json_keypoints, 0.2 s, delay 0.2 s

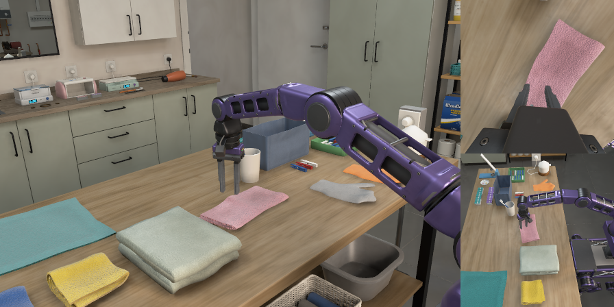R 706 -58 62, 5 -4 -100, -88 -47 -3, 32. Camera -108 663 554, 70 -63 -33, -68 -74 -4
{"arm": {"points": [699.3, -53.0, 181.8, 728.6, -45.6, 62.9, 682.8, -69.7, 61.3]}}

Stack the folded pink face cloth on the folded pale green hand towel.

{"arm": {"points": [675.5, -2.7, 190.3, 693.6, 15.1, 68.7, 664.4, -41.5, 72.8]}}
